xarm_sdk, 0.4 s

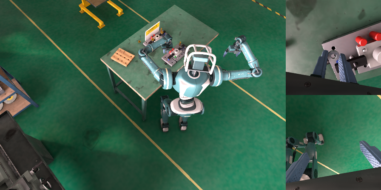R 269 -419 266, 0 0 -100, 0 -100 0, 110. L 479 146 113, 4 1 -100, 12 -99 0, 24. Base. Camera -775 477 1668, 44 -3 -90, -7 -100 0
right.set_servo_cartesian([269.0, -419.1, 266.1, 179.9, 0.0, 0.0])
right.set_gripper_position(850)
left.set_servo_cartesian([479.2, 146.0, 112.8, -179.9, -2.2, 6.6])
left.set_gripper_position(185)
base.move(0.0, 0.0, 0.0)

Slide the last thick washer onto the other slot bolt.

right.set_servo_cartesian([269.2, -419.3, 266.1, 180.0, 0.0, 0.0])
left.set_servo_cartesian([461.8, 75.9, 100.0, -179.6, 1.9, -0.6])
left.set_gripper_position(0)
base.move(-0.2, 0.0, 0.0)
